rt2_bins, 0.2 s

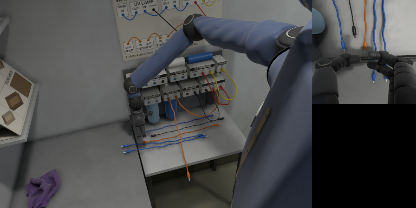R 787 -473 813, 2 -6 -100, -52 85 -6, 17, tips 0 -20 159, 15 19 160, -15 19 160. Base. Camera 152 473 1883, 38 -70 -61, -91 -41 -9

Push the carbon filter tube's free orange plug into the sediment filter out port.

0 130 131 114 128 127 131 227 128 128 128 128 128 128 128 128 128 128 128 128
